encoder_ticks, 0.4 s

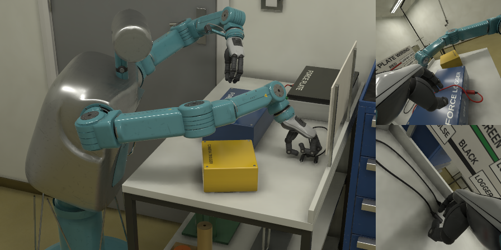R joints 125 9 -101 61 69 -76 64, 755 -90 5, -2 -11 -99, 98 -19 0, 12, tips 17 28 106, 17 66 107, 6 44 74. L joints 134 59 -82 103 132 -69 -11, 517 162 161, -16 -27 -95, -44 88 -17, 24, tips 15 -27 124, 21 -66 125, 4 -66 125. Torso joints 70. Base. Camera 635 -1797 929, -12 89 -43, 99 13 -2
3470,2150,897,2738,2835,1181,2781,12,17,28,106,17,66,107,6,44,74,3569,2717,1110,3218,3552,1260,1919,24,15,-27,124,21,-66,125,4,-66,125,70,0,0,2048

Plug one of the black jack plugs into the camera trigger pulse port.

3466,2152,895,2742,2831,1183,2788,12,17,28,106,17,65,108,6,44,74,3569,2716,1110,3218,3552,1260,1919,24,15,-27,124,21,-67,125,4,-66,125,70,0,0,2048
